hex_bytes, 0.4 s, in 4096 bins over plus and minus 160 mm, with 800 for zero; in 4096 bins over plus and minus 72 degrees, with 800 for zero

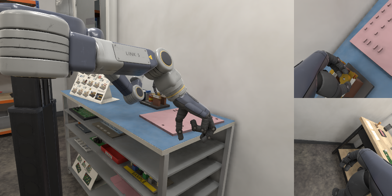R 143 253 552, 1 100 0, 100 -1 -3, 49, tips 15 14 125, 24 79 126, 6 78 125, -10 40 66, -21 40 60. L 91 316 1378, 1 100 0, -93 1 -36, 17, tips 17 -32 124, 23 -63 125, 6 -65 125, -10 -40 62, -21 -39 56. Base. Camera 428, 1 25 97, 100 -4 0

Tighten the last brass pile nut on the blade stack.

8068007FF8008008007CE8008008008008008008008008008008008008008008007E77F9804804810C1DFB57E188C84E80C7BA81A8027B08288018007E27F98037E9800800800
